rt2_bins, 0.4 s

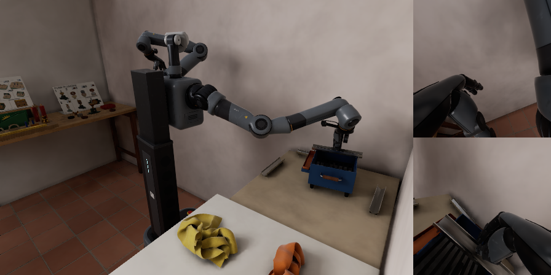R 513 -667 930, 3 1 -100, 91 42 3, 0, tips 17 40 122, 24 54 124, 6 53 124, -14 43 57. L 143 355 1238, 0 1 -100, -92 -38 0, 96, tips 17 13 122, 29 -106 123, 6 -107 125, -18 -107 121. Base. Camera -605 -1108 1424, 56 74 -37, 79 -62 -4

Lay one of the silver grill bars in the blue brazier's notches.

0 128 128 112 128 129 129 255 128 128 128 128 128 128 128 128 128 128 128 128 128 128 128 128 128 128 0 128 128 128 128 128 128 128 128 128 128 128 128 128 128 128
